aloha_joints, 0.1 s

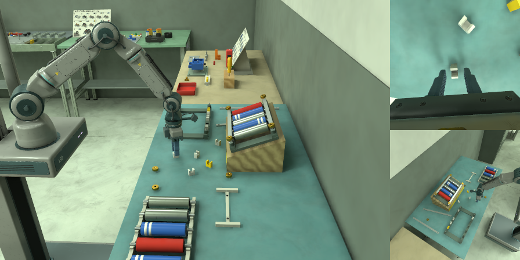R joints -23 50 -13 97 18 34 -20, 580 133 886, 0 0 -100, 35 -94 0, 35. Torso joints 614. Base. Camera 782 -1127 1637, -8 89 -46, 100 8 -3
[-0.409, 0.877, -0.221, 1.700, 0.309, 0.598, -0.351, 0.32, 0.614, 0.000, 0.000, 0.000]

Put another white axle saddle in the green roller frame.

[-0.403, 0.897, -0.213, 1.701, 0.313, 0.575, -0.355, 0.32, 0.614, 0.000, 0.000, -0.001]
